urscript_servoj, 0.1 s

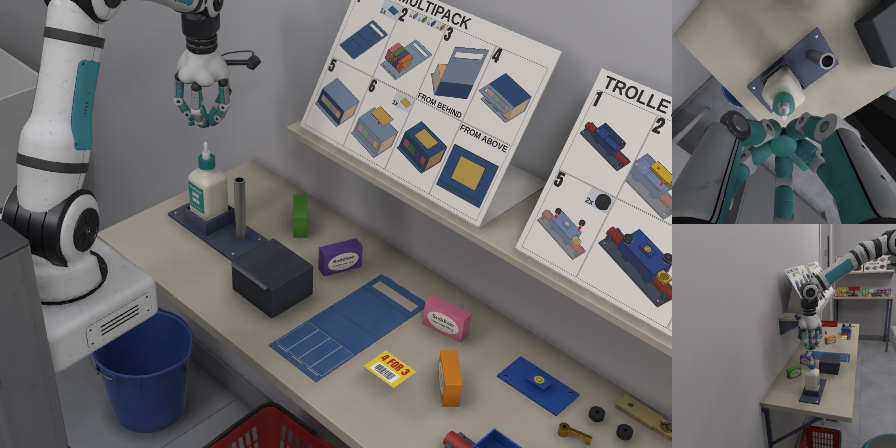R joints -23 21 99 0 61 -152, 551 212 267, -1 0 -100, -100 9 1, 21, tips 0 -18 146, 17 -6 146, 11 14 146, -11 15 146, -18 -6 146. Torso joints 784. Base. Camera -532 -1069 1238, 61 52 -59, 67 -74 4
servoj([-0.4056, 0.3699, 1.7213, 0.0020, 1.0568, -2.6449])
rq_move(222)
set_thumb([0.000, -0.018, 0.146])
set_index([0.017, -0.006, 0.146])
set_middle([0.011, 0.014, 0.146])
set_ring([-0.011, 0.015, 0.146])
set_little([-0.018, -0.006, 0.146])
set_torso([0.784])
set_base([0.000, 0.000, 0.0000])

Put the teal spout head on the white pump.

servoj([-0.4064, 0.3783, 1.7313, 0.0022, 1.0388, -2.6432])
rq_move(245)
set_thumb([0.000, -0.007, 0.140])
set_index([0.000, -0.001, 0.136])
set_middle([-0.001, 0.000, 0.136])
set_ring([-0.001, 0.001, 0.136])
set_little([-0.001, 0.000, 0.136])
